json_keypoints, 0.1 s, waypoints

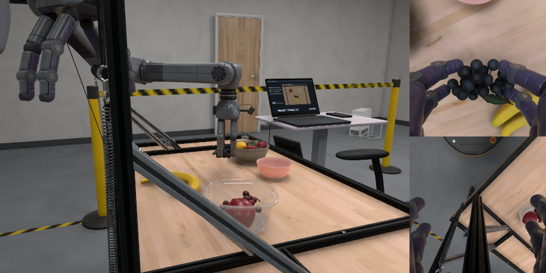R 452 31 348, 0 0 -100, 0 100 0, 151, tips 22 -87 176, 22 87 176, -22 87 176, -22 -87 176. L 468 629 99, 0 -1 -100, 34 -94 1, 49, tips 22 37 175, 22 -30 176, -22 -53 176, -22 52 176. Camera 858 -335 374, -44 87 -22, 90 44 -1
{"right": {"points": [451.7, 31.0, 468.2, 451.7, -54.8, 348.3, 451.6, 116.5, 348.1], "thumb": [22.1, -87.4, 176.0], "index": [22.1, 87.2, 176.1], "middle": [-22.1, 87.2, 176.1], "ring": [-22.1, -87.2, 176.1]}, "left": {"points": [467.9, 630.2, 219.3, 479.3, 596.3, 99.8, 455.7, 660.8, 98.9], "thumb": [22.5, 37.4, 175.3], "index": [22.1, -30.5, 175.7], "middle": [-22.1, -53.1, 175.7], "ring": [-22.1, 51.8, 176.0]}}

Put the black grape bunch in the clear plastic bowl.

{"right": {"points": [451.4, 30.5, 468.4, 451.5, -55.2, 348.4, 451.4, 116.1, 348.4]}, "left": {"points": [498.6, 588.9, 239.3, 507.1, 562.9, 119.4, 489.8, 613.9, 119.2], "thumb": [22.4, 27.0, 172.9], "index": [22.1, -16.7, 171.8], "middle": [-22.1, -37.2, 174.6], "ring": [-22.1, 36.7, 174.7]}}
